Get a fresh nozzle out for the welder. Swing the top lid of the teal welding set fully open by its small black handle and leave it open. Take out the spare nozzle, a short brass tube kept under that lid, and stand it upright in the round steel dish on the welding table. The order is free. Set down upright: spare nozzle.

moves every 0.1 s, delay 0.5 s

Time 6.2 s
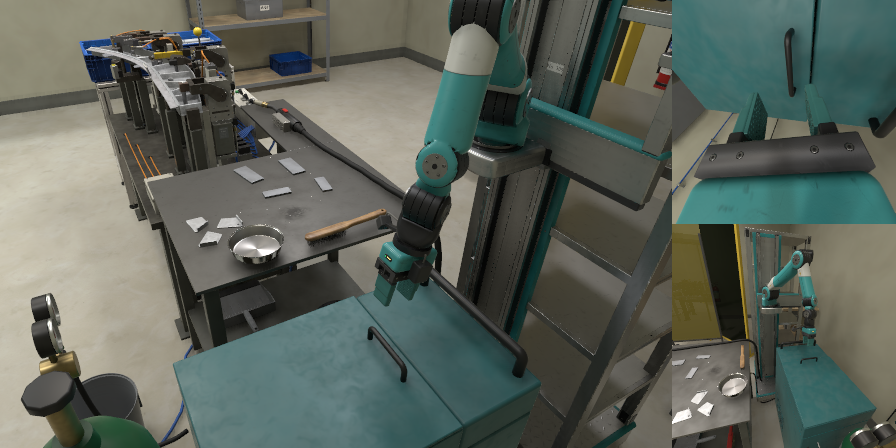C534 R528658417479597490583524551048e555536444

hold
R500500500
hold
hold
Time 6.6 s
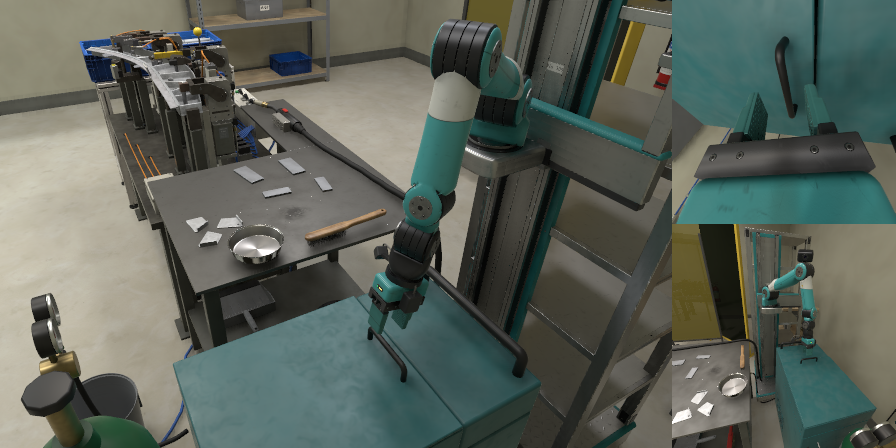C534 R527672416479597488585524547045e550548439

R500501500500500500503
R498507499
R496514499500500500490
R495520498
R495523497500500500496
R496522497
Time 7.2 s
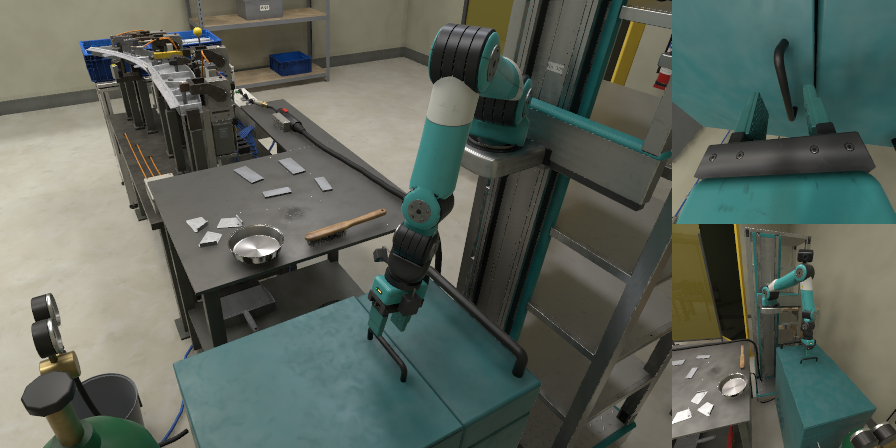C534 R527672416479597488585524547048e550548439

R497516499
R499508499
R500503500
hold
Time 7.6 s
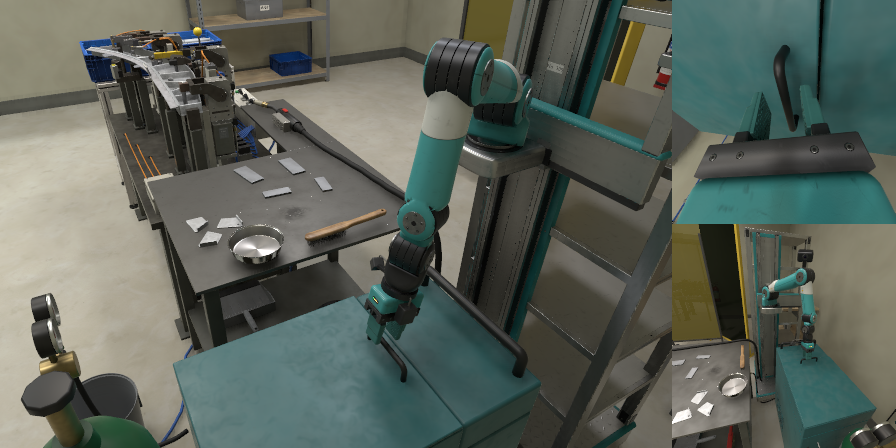C534 R525680415479597488585524547036e548556436

R500500500500500500464
hold
hold
hold
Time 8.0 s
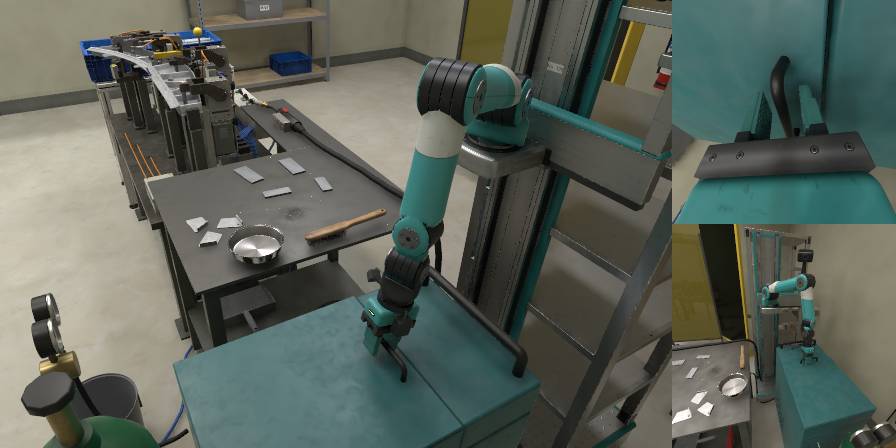C534 R524684414479597488585524547036e547560435

R500498500
R499491499
R498481499499500501500
R496465498
